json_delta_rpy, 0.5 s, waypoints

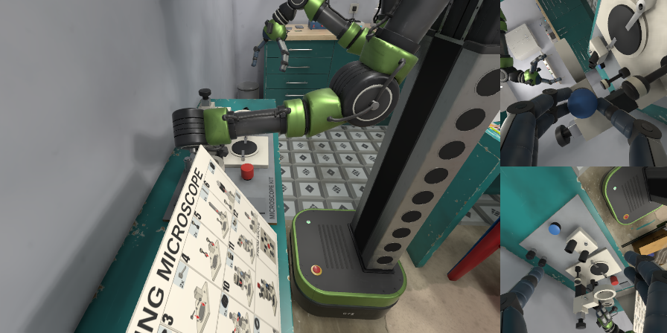R 388 -261 1023, 17 30 -94, -87 50 0, 109, tips 0 -64 145, 12 62 147, -12 63 146. L 534 58 941, -24 -96 -17, 58 0 -82, 29, tips 0 24 145, 12 -23 146, -12 -23 146. Base. Camera 394 696 1279, 6 -78 -62, -100 -6 -2

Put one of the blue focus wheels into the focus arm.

{"right": {"position": {"x": 0.2, "y": -0.2, "z": -0.6}, "rotation": {"roll": -0.3, "pitch": 0.9, "yaw": 0.1}, "thumb": {"thumb_x": 0.0, "thumb_y": -0.3, "thumb_z": -0.1}, "index": {"index_x": 0.0, "index_y": 0.4, "index_z": -0.1}, "middle": {"middle_x": 0.0, "middle_y": 0.1, "middle_z": 0.7}}, "left": {"position": {"x": 0.0, "y": -21.3, "z": 0.2}, "rotation": {"roll": 0.0, "pitch": 0.0, "yaw": 0.1}, "grip": 0.11, "thumb": {"thumb_x": 0.0, "thumb_y": -13.3, "thumb_z": -4.2}, "index": {"index_x": 0.0, "index_y": 11.2, "index_z": -3.6}, "middle": {"middle_x": 0.0, "middle_y": 12.2, "middle_z": -3.6}}, "base": {"forward": -0.1, "left": 0.2, "turn_left": 0.0}}
